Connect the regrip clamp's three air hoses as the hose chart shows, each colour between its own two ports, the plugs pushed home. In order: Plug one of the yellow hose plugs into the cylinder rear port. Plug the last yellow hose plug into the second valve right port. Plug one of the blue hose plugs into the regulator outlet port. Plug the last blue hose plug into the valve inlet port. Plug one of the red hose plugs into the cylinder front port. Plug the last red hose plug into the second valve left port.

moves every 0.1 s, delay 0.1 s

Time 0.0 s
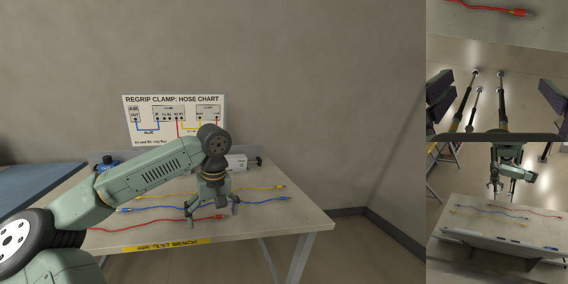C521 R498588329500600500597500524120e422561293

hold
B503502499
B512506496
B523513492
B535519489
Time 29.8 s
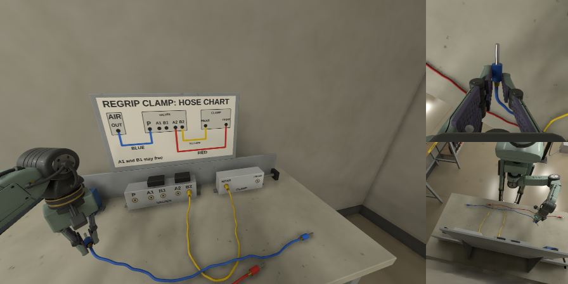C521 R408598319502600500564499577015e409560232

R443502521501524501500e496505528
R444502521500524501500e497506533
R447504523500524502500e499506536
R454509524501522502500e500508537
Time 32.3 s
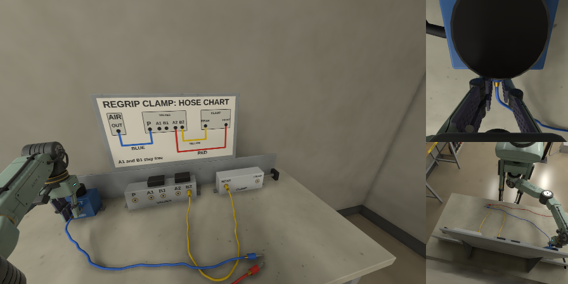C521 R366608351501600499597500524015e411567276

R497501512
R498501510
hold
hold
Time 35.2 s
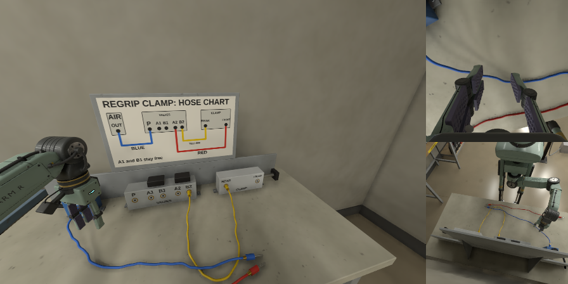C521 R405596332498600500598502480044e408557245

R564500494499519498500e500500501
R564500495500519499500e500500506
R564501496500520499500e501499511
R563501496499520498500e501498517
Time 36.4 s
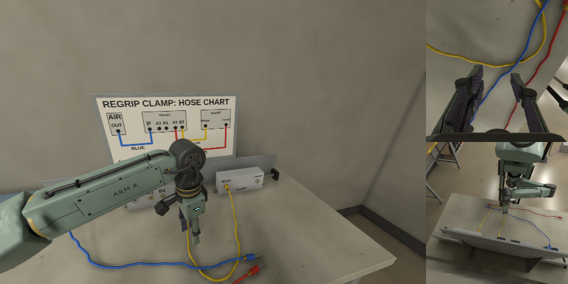C521 R485597325499600500550501413044e414553269

R562504496499519499500e528489547
R558508496500518499500e529499549
R553511496500517499500
R544512497500514499500
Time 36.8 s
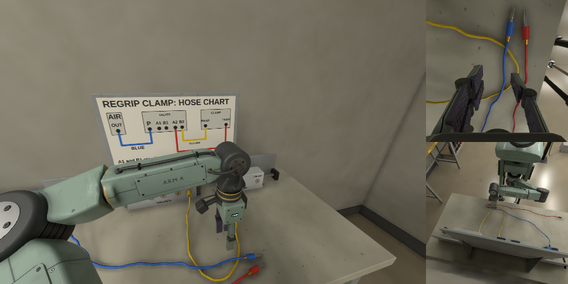C521 R510599323499600500525500403044e425549289

R536512497500511499500e523506531
R524508498500507499500e515510523
R510504499500503499500
R502501500
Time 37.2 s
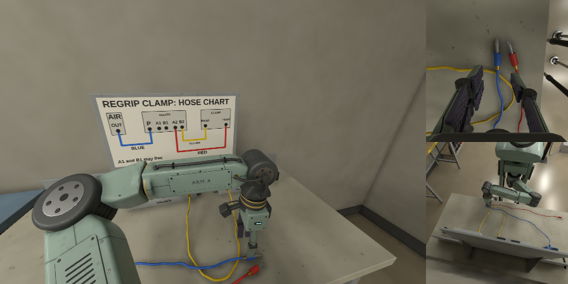C521 R523603322499600500511500401044e435551303

hold
hold
R500512500500499499479
R500523499
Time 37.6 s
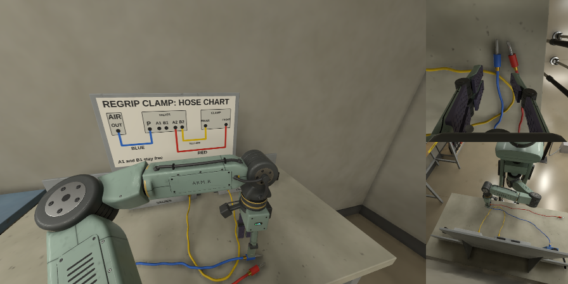C521 R523604322500600500511500401044e435552304

R500527500500499500500
R501525500500499500500
R500520500e499504501
R500514499e500502500
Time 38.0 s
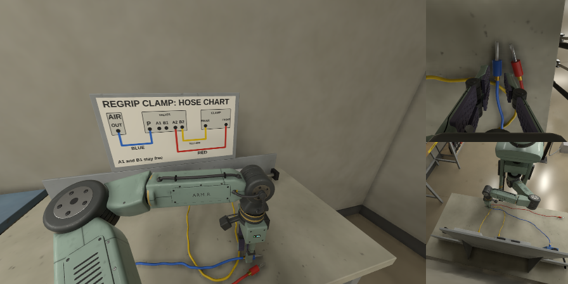C521 R524615322500600500513500401023e435557306

R500507500
hold
hold
R500500500500499500478
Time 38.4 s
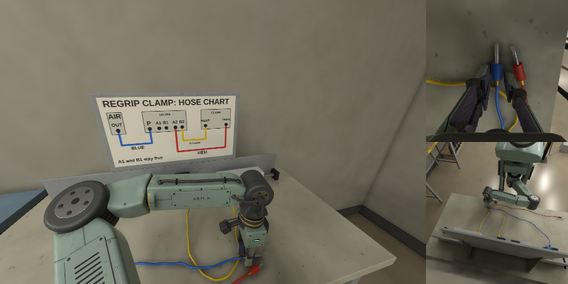C521 R524617322500600500513500401023e434557306

hold
hold
hold
hold
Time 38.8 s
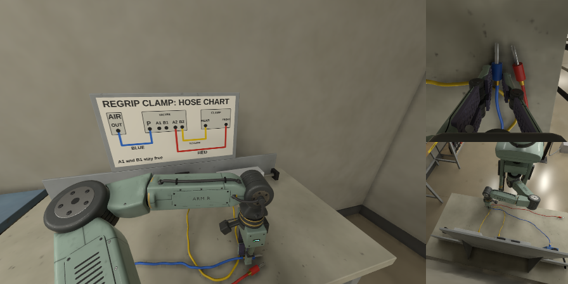C521 R524617322500600500514500401016e434557306

hold
hold
hold
R497484500500499500500
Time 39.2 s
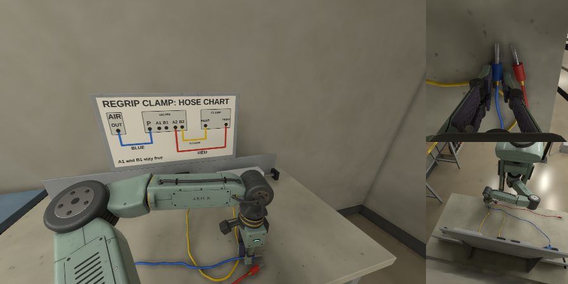C521 R524617322500600500514500401015e434557306

R492466501500497500500
R480456504500488500500
R468458507500479500500e482481468
R454471510500474501500e474488460
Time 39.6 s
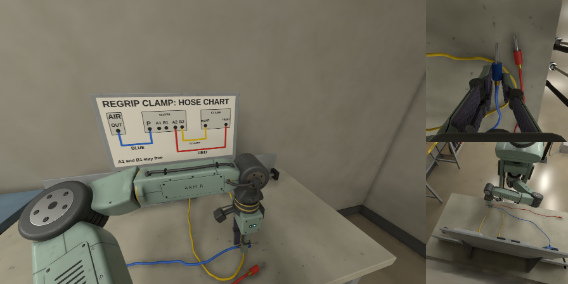C521 R518603323501600500525500403015e432554301

R444487512499474501500e470499457
R439496514499473500500e470505455
R439498515500473500500e475505457
R439500514500474501500e480505460
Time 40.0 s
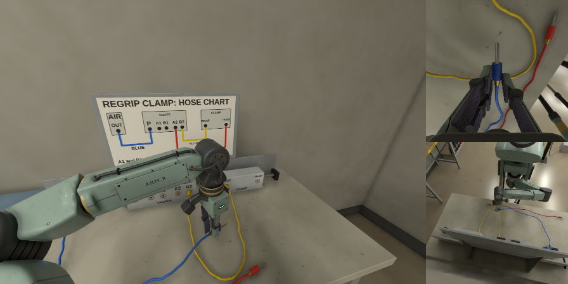C521 R494598328501600500560499420015e420552283

R437501513500474501500e484504461
R437501513500474501500e488503465
R439501514500474501500e492502472
R440501515500473501500e494501477
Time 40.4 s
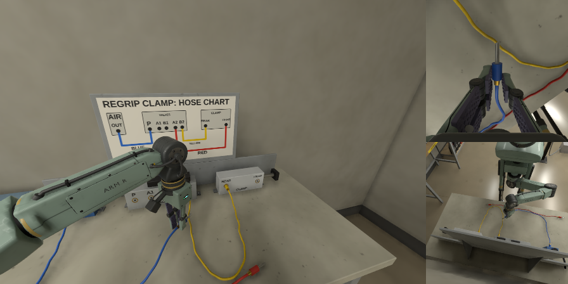C521 R468598334501600500586499449015e412555266

R440501514500474501500e497499482
R439501513500474501500
R437501514500473501500
R440504516500474501500e499500496
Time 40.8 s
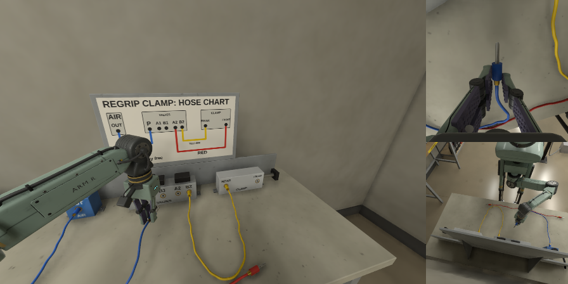C521 R442598340501600500599499486015e410555258

R445508518500476502500e500501503
R457514522500480502500e501503511
R471518526500484501500
R484518524501491501500
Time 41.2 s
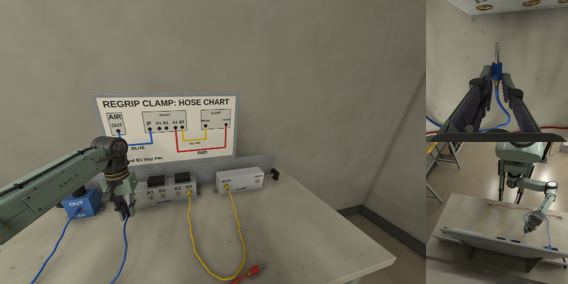C521 R421602348501600499598499519015e410557259

R494515518501497501500
R499508510
hold
R500500501
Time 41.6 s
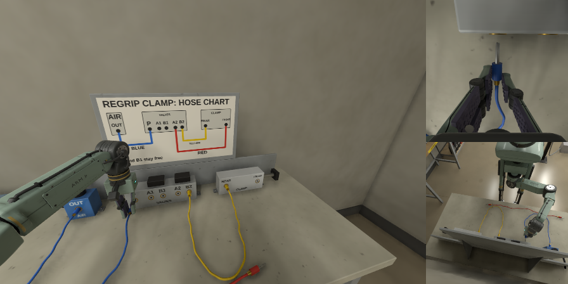C521 R418607354500600500597500524015e410560265

hold
R500500501
R500500503
R499500506
R498500508
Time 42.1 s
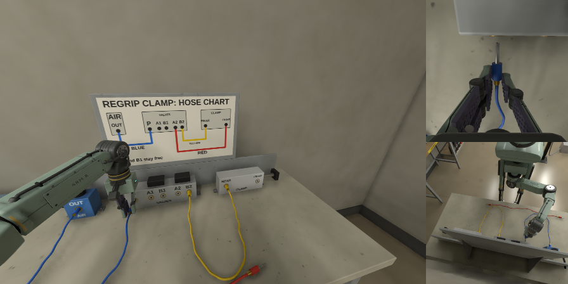C521 R418607355500600500597500524015e410560266

R498500508
R498500508
R498500510
R498501511
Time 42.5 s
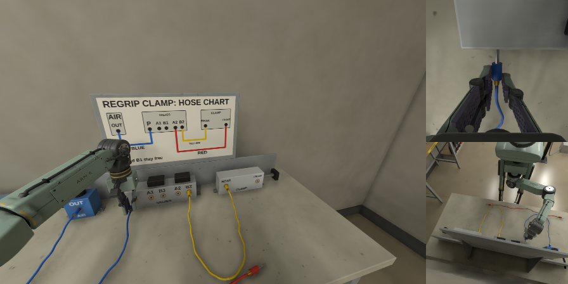C521 R417607358500600500597500524015e411560269

R498501510e504497510
R497501511
R497501511
R497501512
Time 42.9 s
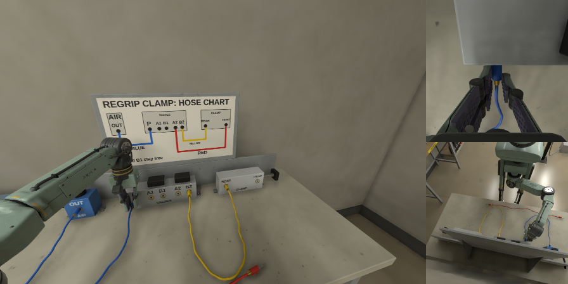C521 R416607362501600499597500524015e412560273

R497501513
R497501512
R498501510
R498501509
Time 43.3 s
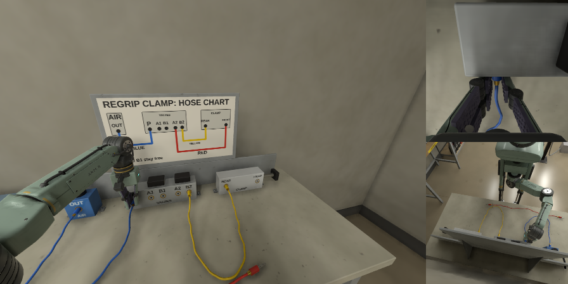C521 R415607365501600498597500524015e414561277

hold
hold
R500502503
R501502499
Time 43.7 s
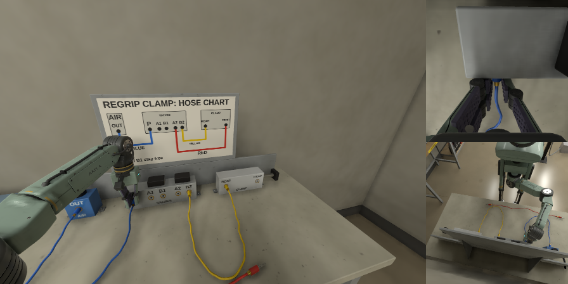C521 R415607365501600498597499524014e414561278

R501502498
hold
hold
R500500500500500500500
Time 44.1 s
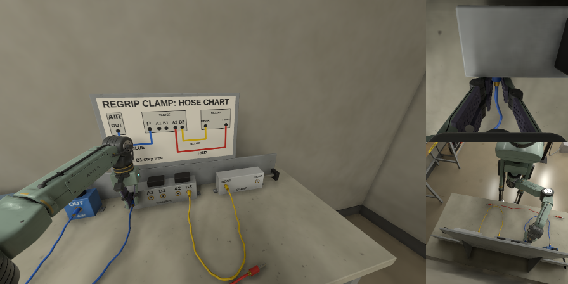C521 R415607365500600500597500524014e413560275

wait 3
R500500500500500500514
R500500500500500500512
hold
hold
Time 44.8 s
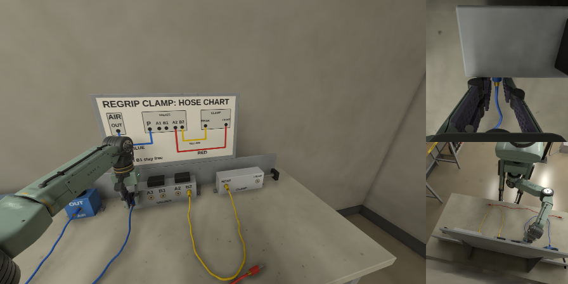C521 R415607365500600500597500524022e413560276

hold
hold
R502495496500500500518
R507482487500501500500
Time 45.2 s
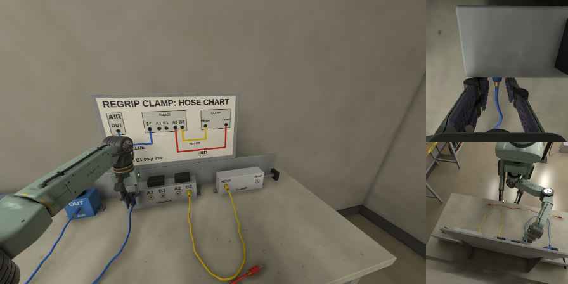C521 R415607365500600500597500524027e413560275

R516473479500503500500
R530476474500510500500e498487480
R543485474499516500500e499489482
R552494475499519500500e498495486
